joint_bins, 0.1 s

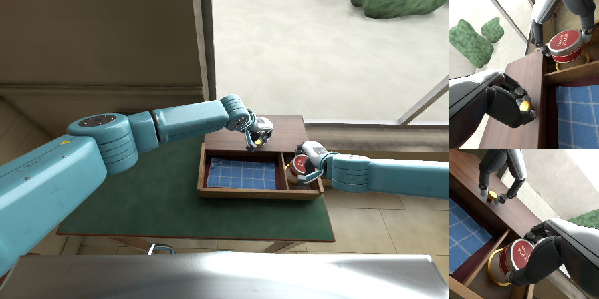R joints 62 61 -102 123 7 -62 93, 408 -248 912, 9 0 -100, 100 -2 9, 62, tips 15 8 125, 21 85 126, 4 85 125. L joints 65 0 -88 63 57 -43 13, 493 -116 914, 0 0 -100, -56 83 0, 17, tips 15 -30 124, 21 -62 125, 3 -63 125. Torso joints 414. Base. Head 0 57. Camera 107 0 1458, 55 0 -83, 0 -100 0

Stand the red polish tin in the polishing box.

125 126 128 125 125 130 130 125 128 128 128 128 128 128 128 128 128 128 128 128 128 128 128 128 8 128 128 128 128 128 128 128 128 128 128 128 128 128 128 128
